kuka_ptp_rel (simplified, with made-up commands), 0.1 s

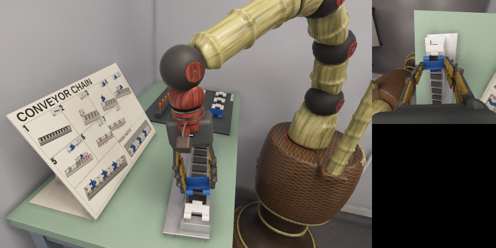R joints -53 25 19 71 7 73 128, 384 532 101, -18 -5 -98, 96 22 -19, 57. Torso joints 107. Camera 310 915 485, 24 -83 -51, -95 -32 6

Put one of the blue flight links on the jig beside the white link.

PTP_REL {A1 0.01, A2 0.17, A3 0.15, A4 0.01, A5 0.01, A6 -0.33, A7 -0.06}
GRIP(43.7)
